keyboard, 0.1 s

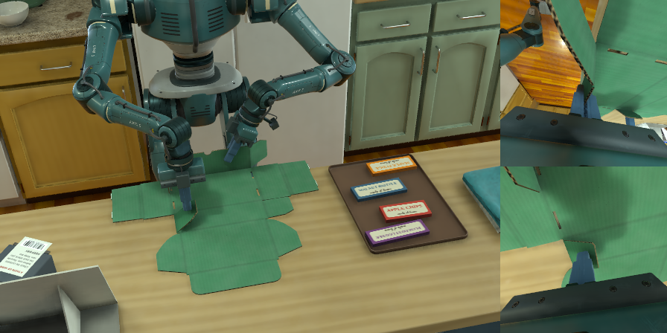R -205 1028 1253, 4 99 -10, 98 -2 19, 0. L -105 1028 1460, -48 86 -14, 19 -5 -98, 2. Base. Camera 1938, -3 59 81, 100 4 0

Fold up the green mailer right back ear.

R> d3 f8 L> x2
